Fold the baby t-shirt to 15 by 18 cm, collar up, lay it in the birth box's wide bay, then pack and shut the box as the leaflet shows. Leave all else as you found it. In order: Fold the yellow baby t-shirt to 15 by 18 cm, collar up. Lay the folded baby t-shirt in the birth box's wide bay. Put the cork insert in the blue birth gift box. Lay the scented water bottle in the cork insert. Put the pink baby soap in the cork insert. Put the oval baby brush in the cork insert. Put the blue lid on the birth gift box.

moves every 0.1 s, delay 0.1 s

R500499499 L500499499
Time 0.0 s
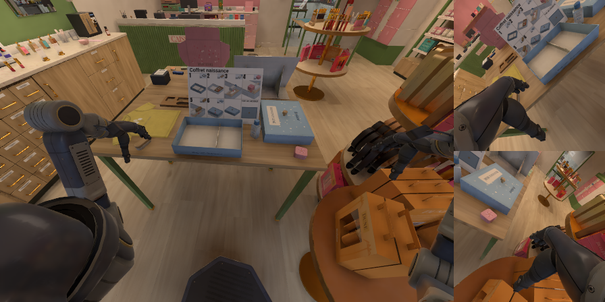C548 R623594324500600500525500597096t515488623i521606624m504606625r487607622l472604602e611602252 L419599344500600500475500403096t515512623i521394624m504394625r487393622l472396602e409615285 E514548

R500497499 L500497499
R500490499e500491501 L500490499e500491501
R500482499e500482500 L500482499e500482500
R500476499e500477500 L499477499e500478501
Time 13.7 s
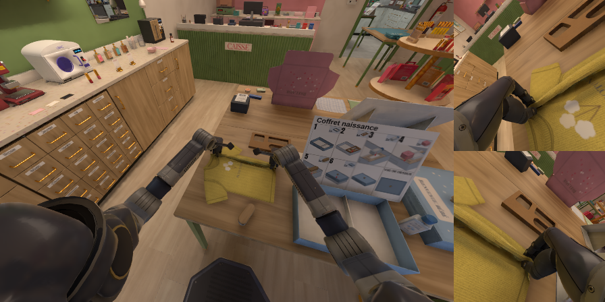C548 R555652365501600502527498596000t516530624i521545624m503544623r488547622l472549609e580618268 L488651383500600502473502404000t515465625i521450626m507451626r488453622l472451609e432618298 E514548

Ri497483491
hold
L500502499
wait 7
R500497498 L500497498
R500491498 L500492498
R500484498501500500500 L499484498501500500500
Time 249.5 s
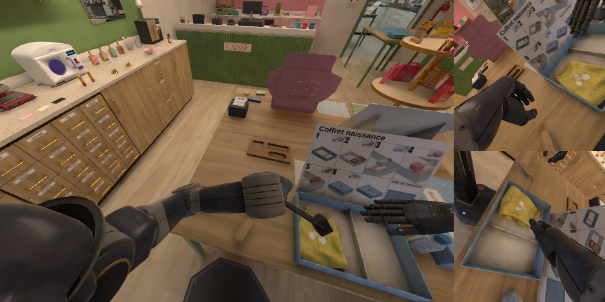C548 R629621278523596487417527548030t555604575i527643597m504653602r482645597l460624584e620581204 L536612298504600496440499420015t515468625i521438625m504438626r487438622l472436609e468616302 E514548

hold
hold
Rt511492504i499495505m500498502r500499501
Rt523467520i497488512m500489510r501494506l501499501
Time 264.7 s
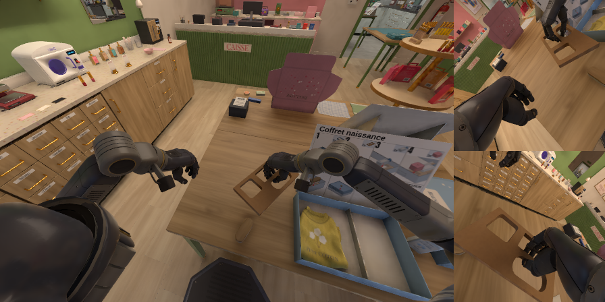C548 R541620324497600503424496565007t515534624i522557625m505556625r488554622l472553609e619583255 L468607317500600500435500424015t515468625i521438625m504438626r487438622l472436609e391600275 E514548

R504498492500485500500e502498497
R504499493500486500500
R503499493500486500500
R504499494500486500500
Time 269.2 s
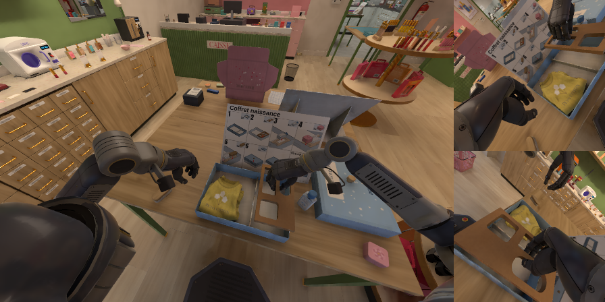C548 R544626318499600499401499516007t515534625i521557625m505555625r488554621l472553609e617587257 L468607317500600500435500424015t515468625i521438625m504438626r487438622l472436609e391600275 E514548

R499516499e498505500
R499513499e499504499
R499510499e499504498
R499507499
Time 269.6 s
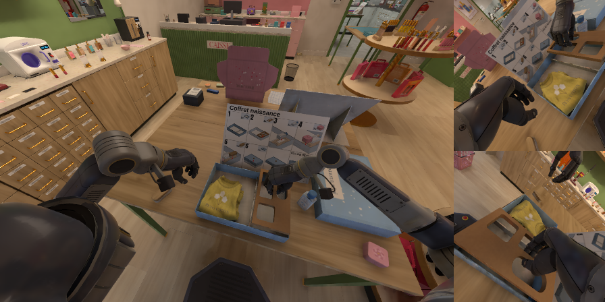C548 R544633318500600498401500516007t515534625i521557625m505555625r488554621l472553609e616589256 L468606317500600500435500424015t515468625i521438625m504438626r487438622l472436609e391600275 E514548

R500503499
hold
hold
hold
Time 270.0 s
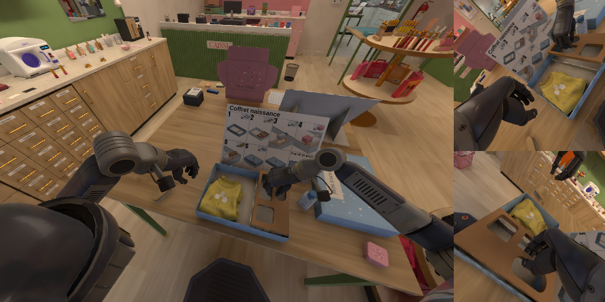C548 R544635318500600498401500516007t515534625i521557625m505555625r488554621l472553609e616590256 L468607317500600500435500424015t515468625i521438625m504438626r487438622l472436609e391600275 E514548

R500500499t499527489m500490494r500498499
R500501499
R500503499
R500505499
R500506499
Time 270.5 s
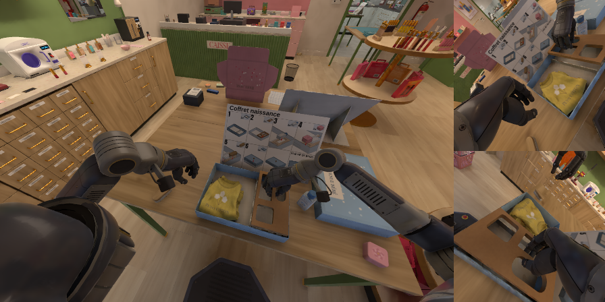C548 R544636318500600498401500516007t515534624i521557625m504555624r487554621l472553609e616590256 L468607317500600500435500424015t515468625i521438625m504438626r487438622l472436609e391600275 E514548

R501505499
R501505499
R500505499
R500505499
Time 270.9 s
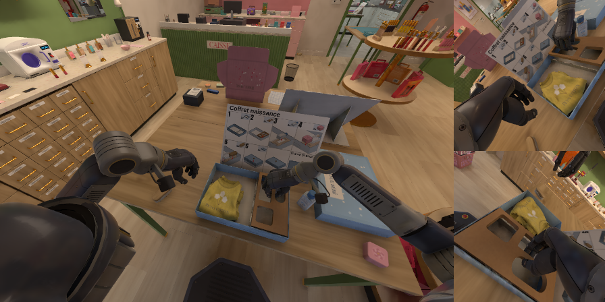C548 R544639318500600498401500516007t515534624i521557625m504555624r487554621l472553609e615592255 L468607317500600500435500424015t515468625i521438625m504438626r487438622l472436609e391600275 E514548

R500505499
R500505499
R500505500
R500505500
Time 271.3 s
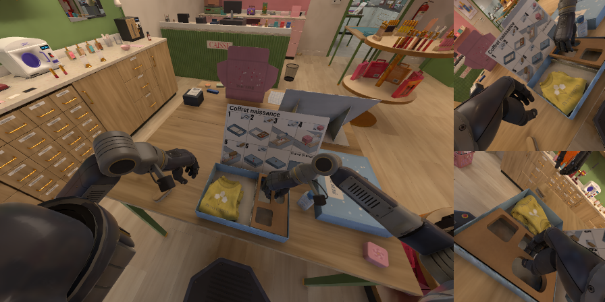C548 R544641318500600498401500516007t515534625i521557625m504555624r487554621l472553609e615593255 L468607317500600500435500424015t515468625i521438625m504438626r487438622l472436609e391600275 E514548

R500506500
R500506499
R501506499
R500505499
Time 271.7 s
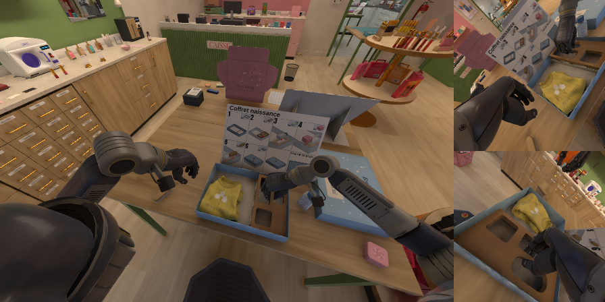C548 R544644318500600498401500516007t515534624i521557625m504555624r487554621l472553609e614595255 L468607317500600500435500424015t515468625i521438625m504438626r487438622l472436609e391600275 E514548

R500505499
R500505499e500500501
R500506499e500500501
R500505499
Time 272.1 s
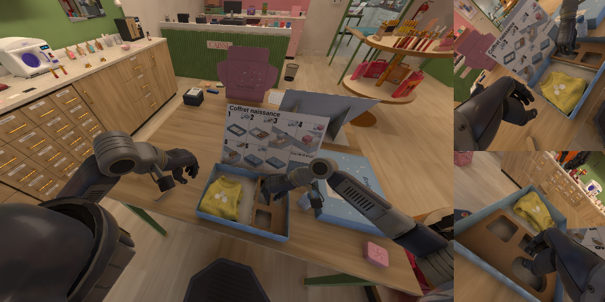C548 R544647318500600498401500516007t515534625i521557625m504555624r487554621l472553609e614595255 L468606317500600500435500424015t515468625i521438625m504438626r487438622l472436609e391600275 E514548

R500505499
R500505499
R501505499
R501505500
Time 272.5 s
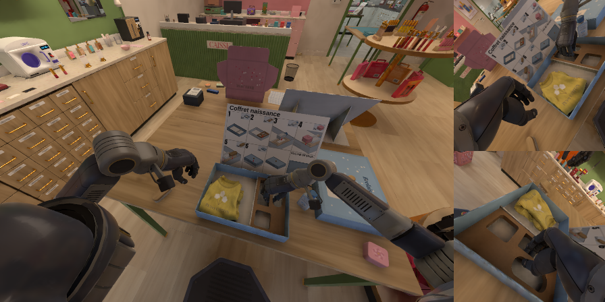C548 R544649318500600498401500516007t515534624i521557625m504555624r487554621l472553609e614596254 L468606317500600500435500424015t515468625i521438625m504438626r487438622l472436609e391600275 E514548

R500505500
R500506499
R500499499
hold
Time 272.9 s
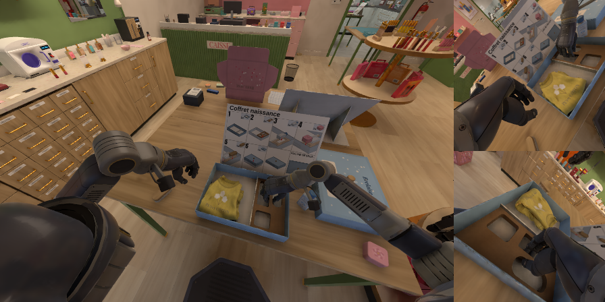C548 R544650318500600498401500517007t515534624i521557625m504555624r487554621l472553609e613597254 L468607317500600500435500424015t515468625i521438625m504438626r487438622l472436609e391600275 E514548

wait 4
Rt499524491i499488496m500492497r501498499
Rt499510497i500495499m500497499r500499500
Rt500499500i500501500m500501500r500501500
Rt500498500i500502500m500502500r500502500l500502500
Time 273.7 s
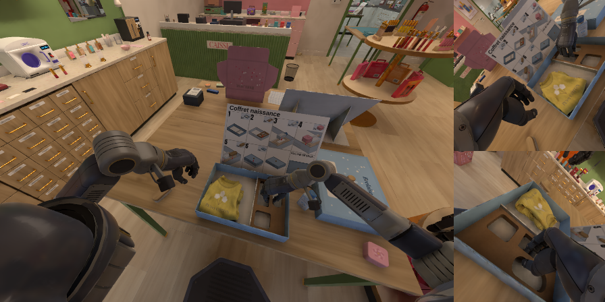C548 R544650318500600498401500516009t515533625i522558626m504556625r487555622l472553609e613597254 L468606317500600500435500424015t515468625i521438625m504438626r487438622l472436609e391600275 E514548

Rt500497499i500503499m500503499r500503500l500504500
Rt500497500i500504500m500504500r500504500l500505500
R500500499t500496500i500506500m500506500r500509500l500510500
Rt500498500i500504500m500505501
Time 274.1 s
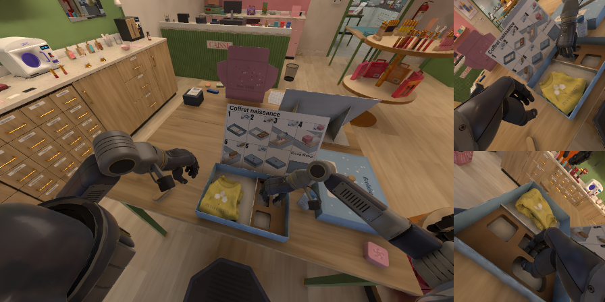C548 R544650318500600498401500516018t515529625i522562625m504561624r487560621l472559609e613597254 L468606317500600500435500424015t515468625i521438625m504438626r487438622l472436609e391600275 E514548

Rm500504501l500507500
Rl500505500
Rt500501500
hold
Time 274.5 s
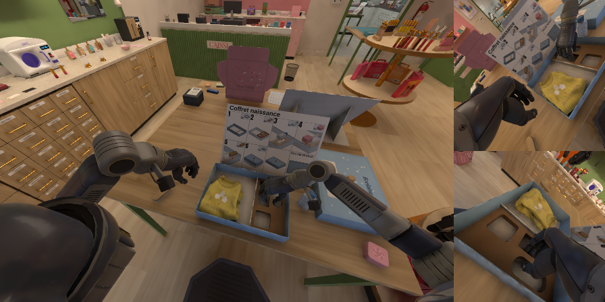C548 R544650318500600498401500516021t515528624i522564625m504564625r488565621l472568609e613597254 L468606317500600500435500424015t515468625i521438625m504438626r487438622l472436609e391600275 E514548

hold
R500494499
R500488499
R500481498
R501475497501501500500
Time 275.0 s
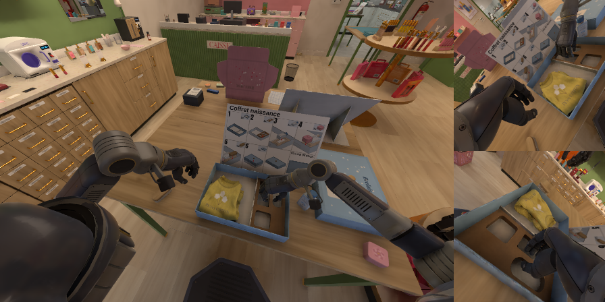C548 R544647318500600498401500516021t515529624i522564625m504564625r488565621l472568609e614595254 L468606317500600500435500424015t515468625i521438625m504438626r487438622l472436609e391600275 E514548

R501472496503503499500e508488496
R500472495505505499500e509487493
R502473494507507499500
R503475493508509498500
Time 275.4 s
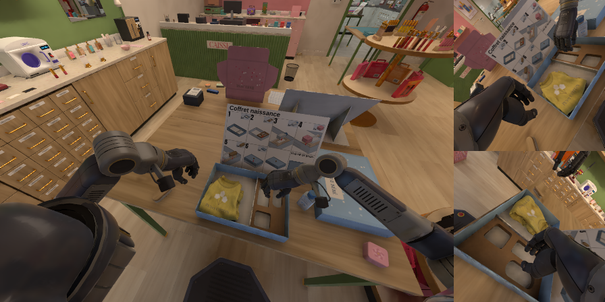C548 R544635316501600504402500522021t515529624i522564625m504564625r488565621l472568609e618590251 L468607317500600500435500424015t515468625i521438625m504438626r487438622l472436609e391600275 E514548

R503478492508509498500
R503481492508509498500
R504483491508510497500
R505485490508510496500
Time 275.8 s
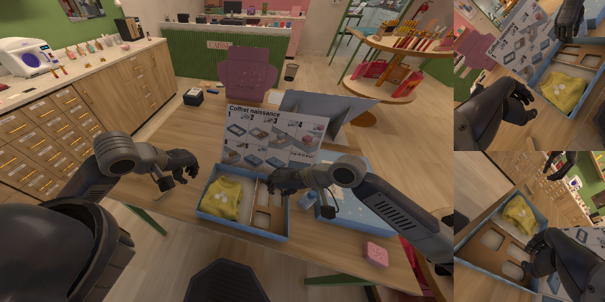C548 R546626314506599516407500536021t515529624i522564625m504564625r488565621l472568609e621588243 L468607317500600500435500424015t515468625i521438625m504438626r487438622l472436609e391600275 E514548

R505488491508509497500e506494485
R505492493507508497500e504496488
R504495495505507497500
R502496496503505498500
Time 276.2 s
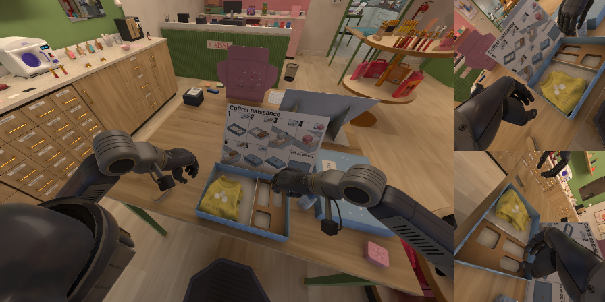C548 R549620311514596525412500548021t515529624i522564625m504564625r488565621l472568609e623586238 L468606317500600500435500424015t515468625i521438625m504438626r487438622l472436609e391600276 E514548

R501498497502503499500
hold
hold
hold
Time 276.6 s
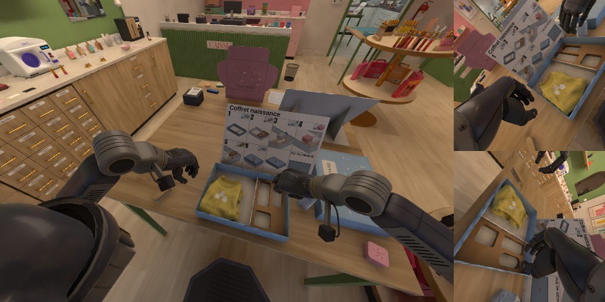C548 R549620311516595527414500551021t515529624i522564625m504564625r488565621l472568609e623586237 L468606317500600500435500424015t515468625i521438625m504438626r487438622l472436609e391600276 E514548

hold
R499500499
hold
hold
R500500499
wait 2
Rt500499500i500503501m500501500
Rt499490502i500513503m500507502r500496498l501498499
Rt499476502i501527503m501520503r501482485l504487494
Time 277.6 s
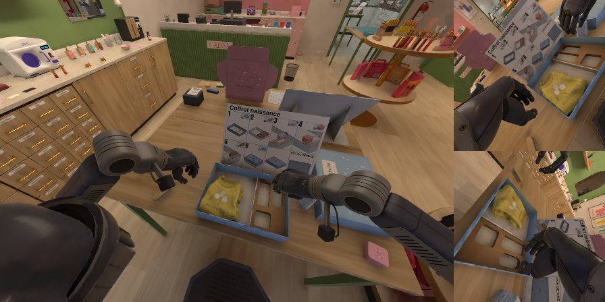C548 R549620311516595527414500551026t515527625i522569626m504566626r488564621l472567609e623586237 L468606317500600500435500424015t515468625i521438625m504438626r487438622l472436609e391600275 E514548

Rt500466500i502531500m502531502r502474465l507474479
Rt501469497i502527496m502533498r503480455l506474462
Rm501523497r501494466l503487461
Rr500501480l500497473
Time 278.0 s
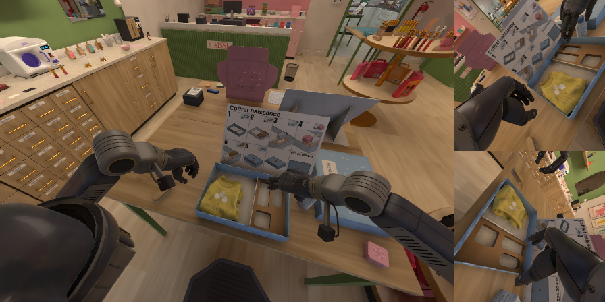C548 R549620311516595527414500551096t515491624i524603625m506603626r490538575l479538572e623586237 L468606317500600500435500424015t515468625i521438625m504438626r487438622l472436609e391600275 E514548

Rr500501494l500500491
Rr500500498l500500498
Rt502508501i498501499m498488501r500500504l501500504
Rt502509501i498499500r499501506l501501505
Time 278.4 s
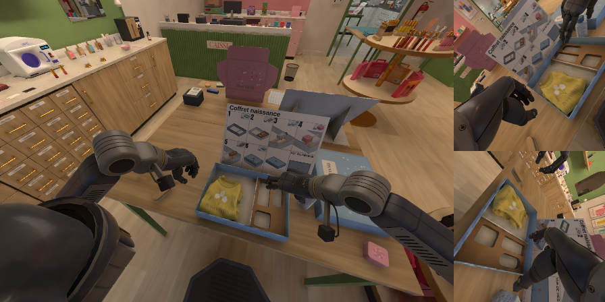C548 R549620311516595527414500551096t516490624i523605625m505604626r490539569l479538563e623586237 L468606317500600500435500424015t515468625i521438625m504438626r487438622l472436609e391600275 E514548

Rt502510501i498500500m498488501r499501506l499501506
Rt501513500i500503499m500489500r499502507l499501506
Rm500491499r499502507l499502506
Rt501507500i500501500r499503507l499502506
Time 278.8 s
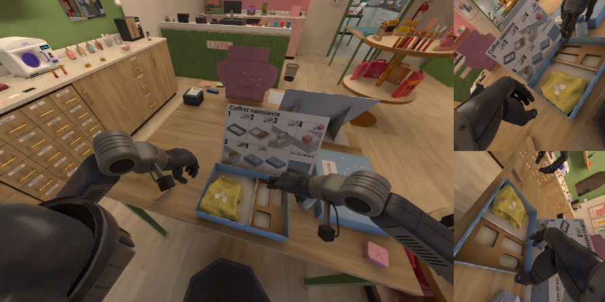C548 R549620311516595527414500551076t518505624i522605625m504588626r489541578l478540571e623586237 L468606317500600500435500424015t515468625i521438625m504438626r487438622l472436609e391600275 E514548

Rr500503507l499503506
Ri500499500r500504506l499503506
Ri500498501r500504506l500504505
Ri500497501r500505506l500504505
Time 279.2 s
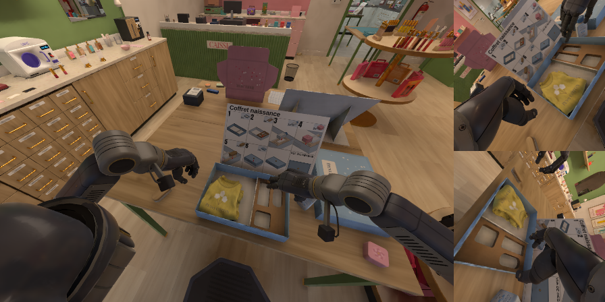C548 R549620311516595527414500551073t519507625i522604625m504586626r488546587l477543579e623586237 L468606317500600500435500424015t515468625i521438625m504438626r487438622l472436609e391600275 E514548

Ri500496501r500505506l500505505
Ri500498500r500505506l499505505
Ri500499500r500506506l499505505
R501500498501501499500i500499500r500503503l500502502
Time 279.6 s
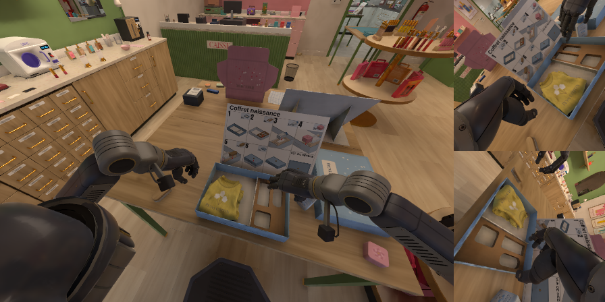C548 R549620311516595527414500551071t519507625i522600626m504586626r488552595l476550585e623586237 L468606317500600500435500424015t515468625i521438625m504438626r487438622l472436609e391600275 E514548

R503500497502502498500i500497501r500503503l500503502
R506500496504505497500i500498500r500503502l500503502
R509501495506508496500r500503502
R511501494507509495500r500503502l500503502
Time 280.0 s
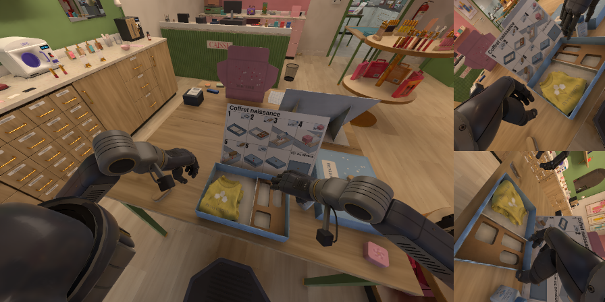C548 R552620310522592531418500558070t519507625i522598626m504586626r488556598l476553588e622588233 L468606317500600500435500424015t515468625i521438625m504438626r487438622l472436609e391600275 E514548

R510501494507509494500i500497500r500503502l500503502
R510502494507509494500r500503502l500503502
R511502495507509494500i500496501r500503502l500503502
R512503495507509493500i500496500r500503502l500503502
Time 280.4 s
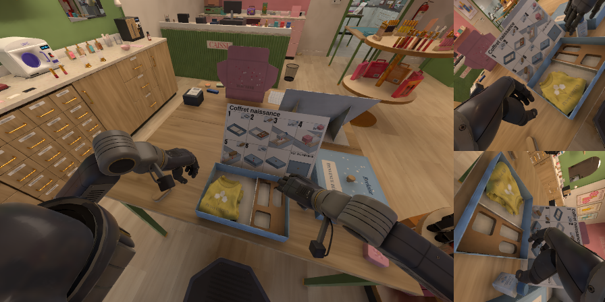C548 R557621308535586537427500568068t519508625i522595626m504586626r488560600l476556590e621592228 L468606317500600500435500424015t515468625i521438625m504438626r487438622l472436609e391600276 E514548

R512504495507510493500i500497500r500503502l500503502
R513507497507510493500r500504502l500503501
R514511500506509492500i500498500r500504502l500503501
R513514502505509493500r500504502l500503501
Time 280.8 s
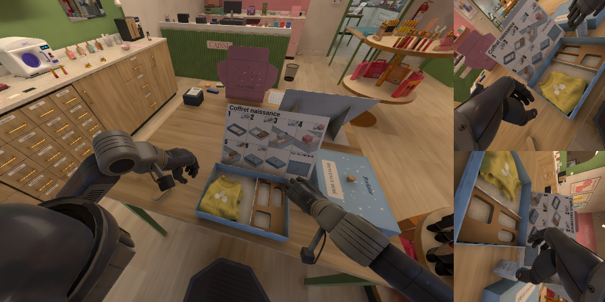C548 R564624307549578539438500578066t519508625i522591626m504586626r488564603l476560592e617599223 L468606317500600500435500424015t515468625i521438625m504438626r487438622l472436609e391600276 E514548

R511515503505508494500i500498500r500504502
R510514503504506494500i500498500r500504502l500501501
R507512502503504495500r500504502
R504508500r500504502
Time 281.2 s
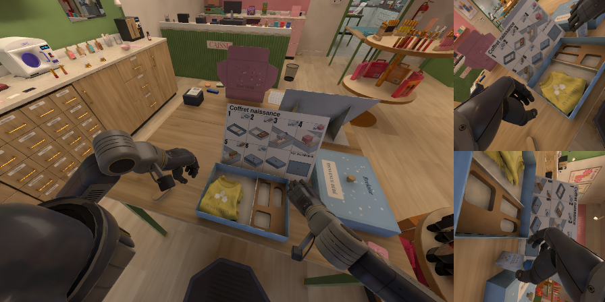C548 R568630309559571538446500584065t519508625i521589626m504586626r488569606l476562593e614603221 L468606317500600500435500424015t515468625i521438625m504438626r487438622l472436609e391600276 E514548

R502503499501501499500i500499500r500504502l501501501
R501500499r500504501
Rr500504501
Ri500499500r500503501l500501501
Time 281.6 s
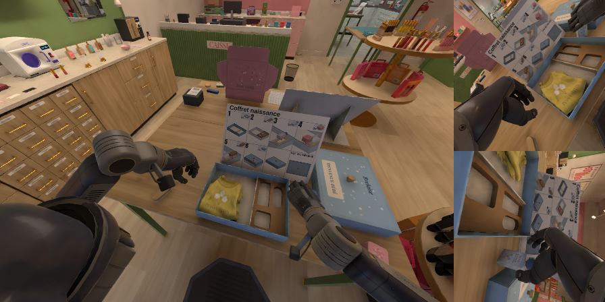C548 R569631309560570538447500585064t519508625i521588626m504586626r488574607l477563594e614603221 L468606317500600500435500424015t515468625i521438625m504438626r487438622l472436609e391600276 E514548

hold
Rr500501501
Rr500501501l500501501
Rr500501501
Rr500501501l500501501
Rr500501501l500501501
Rr500501501
Rr499498501l499498501
Rr500499501
Rr500504501l500498501
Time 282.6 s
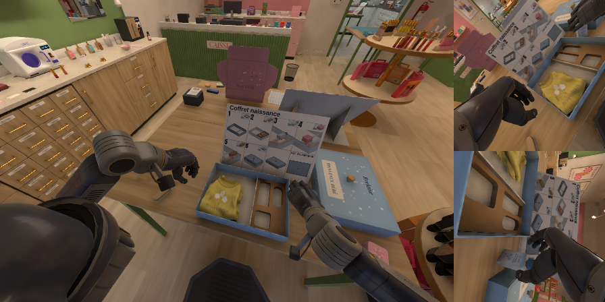C548 R569631309560570538447500585064t519508625i521587626m504586626r488577610l476564597e614603221 L468606317500600500435500424015t515468625i521438625m504438626r487438622l472436609e391600276 E514548

Rl501504501
Rr500505501l501504501
Rl500504501
Rr500502501l499504501
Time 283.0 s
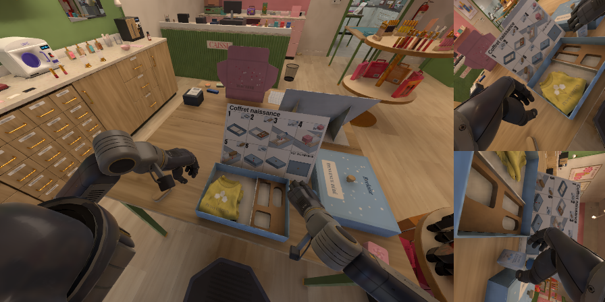C548 R569631309560570538447500585064t519508625i521587626m504586626r488582612l476567598e614603221 L468606317500600500435500424015t515468625i521438625m504438626r487438622l472436609e391600276 E514548

Rl499504501
Rr500501501
Rr500501501l500502501
Rr500501501
Rr500502501l500501501
Rl500501501
R500500500l500502501
R501502500r500501501
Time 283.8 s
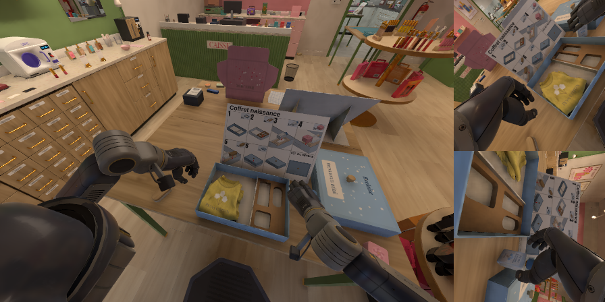C548 R569631309560570538447500585064t519507625i521587626m504586626r488585614l475573601e614603221 L468606317500600500435500424015t515468625i521438625m504438626r487438622l472436609e391600276 E514548

R502503501r500501501l500502501
R504504501r500501501
R504504501r500502501l500502501
R503504501
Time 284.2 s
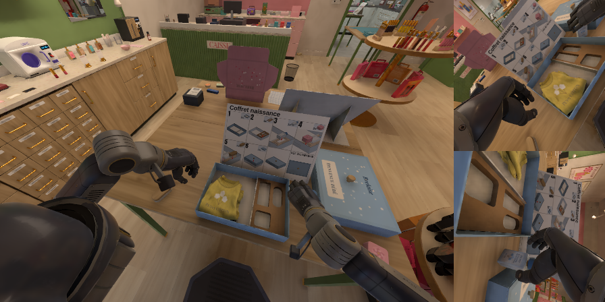C548 R570633309560570538447500585064t519507625i521587626m504586626r488586615l475575602e614603220 L468606317500600500435500424015t515468625i521438625m504438626r487438622l472436609e391600276 E514548

R503503501r500502501l500502501
R503503502r500502501
R503503502l500502500
R502503501r500502501l500502500
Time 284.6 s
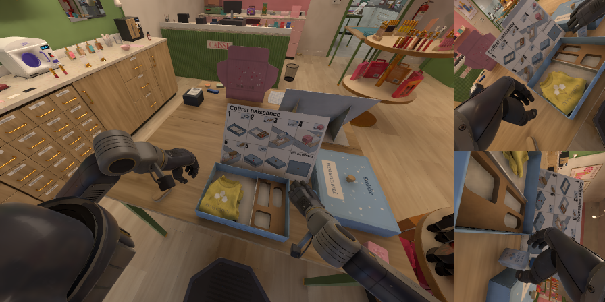C548 R571634311560570538447500585064t519507625i521587626m504586626r488589616l475577603e614602219 L468606317500600500435500424015t515468625i521438625m504438626r487438622l472436609e391600276 E514548

R502504501
R503504501r500502501
R503504501r500502501l500501501
R502504501
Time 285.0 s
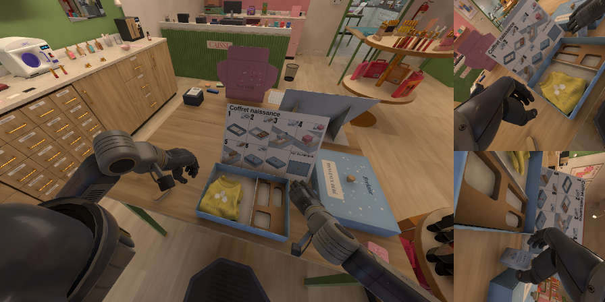C548 R573636311560570538447500585064t519507625i521587626m504586626r488592617l475579603e615602219 L468606317500600500435500424015t515468625i521438625m504438626r487438622l472436609e391600276 E514548

R502504501r500502500
R503504501499500501500r500502500l500501500
R503504501l500502500
R502503502500500500500
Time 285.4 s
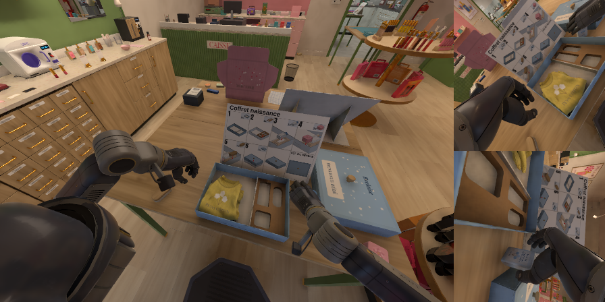C548 R574638312560571537447500585064t519507625i521587626m504586626r488594618l475580604e615602218 L468606317500600500435500424015t515468625i521438625m504438626r487438622l472436609e391600276 E514548

R502502501r500501501
hold
Rr500501501
R500500499r500502500
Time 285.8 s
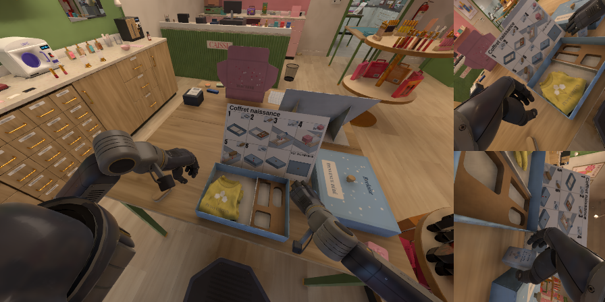C548 R574639313560571537447501585064t519507625i521587626m504586626r488596619l475581604e615602218 L468606317500600500435500424015t515468625i521438625m504438626r487438622l472436609e391600276 E514548

Rr500502500
Rr500502500
R501499500r500502500
hold
R502500500
R502500500501500500500r500501500
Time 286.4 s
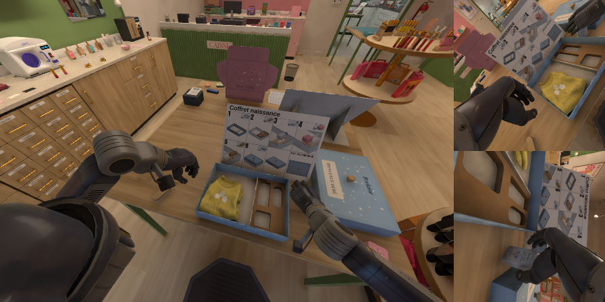C548 R575639313560571537447501585064t519507625i521587626m504586626r488599619l475581604e615601218 L468606317500600500435500424015t515468625i521438625m504438626r487438622l472436609e391600276 E514548

R502500501
R502500501
R501499500r500501501
hold
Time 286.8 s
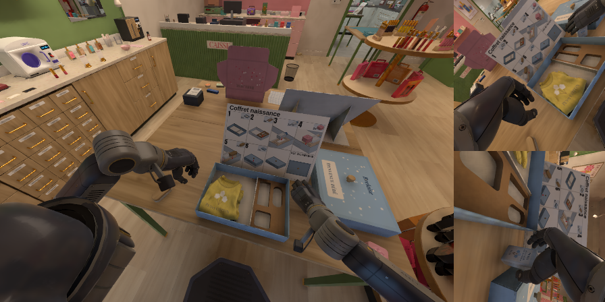C548 R576639314560571538447500585064t519507625i521587626m504586626r488600619l475581604e615601218 L468606317500600500435500424015t515468625i521438625m504438626r487438622l472436609e391600276 E514548

Rr500501500
Rr500502500
Rt501510500i500494500m500496500
Rt500510500i501495500m499498501
Rt500509501i502498501m499498501r500502500
Rt499507501i502498501m499498501
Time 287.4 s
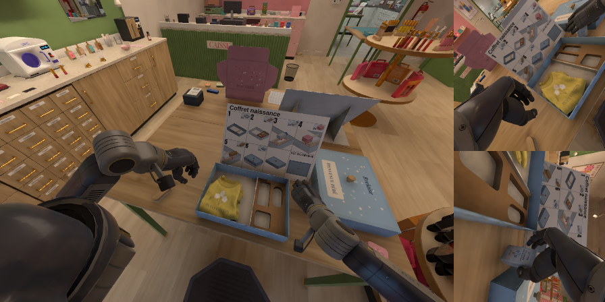C548 R576639314560571538447500585052t519516625i522583626m503584626r488602620l475581604e615601218 L468606317500600500435500424015t515468625i521438625m504438626r487438622l472436609e391600276 E514548

Rt499509500
Rt499510500m500498501r500501500
Rt499510499i500498501m500498501r500501500
Rt500510499i500498501m500498501
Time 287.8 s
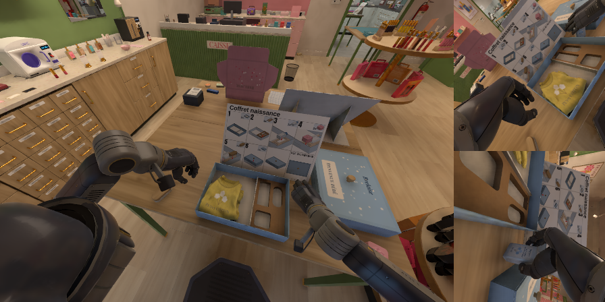C548 R576639314560571538447500585042t518525625i524581627m503582627r488604620l475581604e615601218 L468606317500600500435500424015t515468625i521438625m504438626r487438622l472436609e391600276 E514548

Rt500510499r500501500
Rt500510499m500497501
Rm499497501r500501500
Ri499497500m499497501r500501500
hold
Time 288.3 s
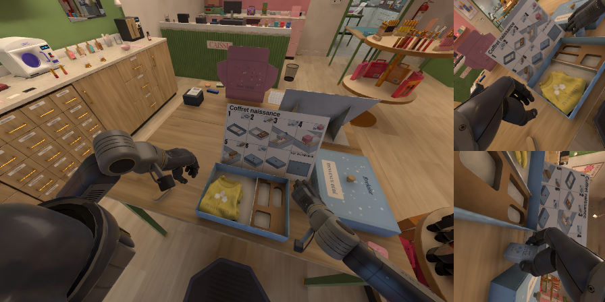C548 R576639314560571538447500585040t518527626i524583628m502583629r488605620l475581604e615601218 L468606317500600500435500424015t515468625i521438625m504438626r487438622l472436609e391600276 E514548

Rm500496500r500501500
R500498499
R500495498
R499491498
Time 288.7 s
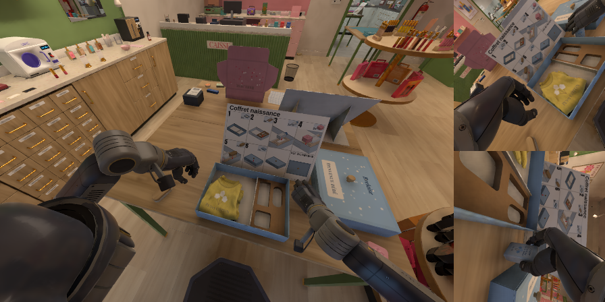C548 R576638314560571538447500585040t518528626i523583628m502583630r488606620l475581604e615601218 L468606317500600500435500424015t515468625i521438625m504438626r487438622l472436609e391600276 E514548

R499489499500500499500
R499490499
R499491499
R499492499
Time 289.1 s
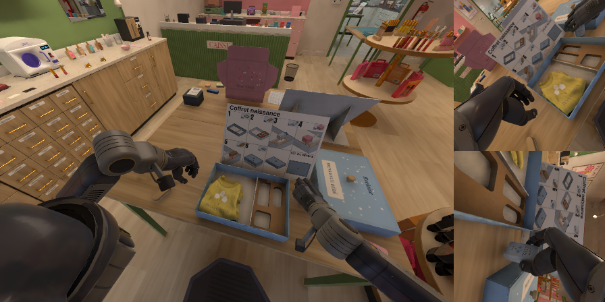C548 R575635313560570538447500585040t518528626i523583628m502583630r488606620l475581604e616600220 L468606317500600500435500424015t515468625i521438625m504438626r487438622l472436609e391600276 E514548

R500495499
hold
hold
R499493499500499501500
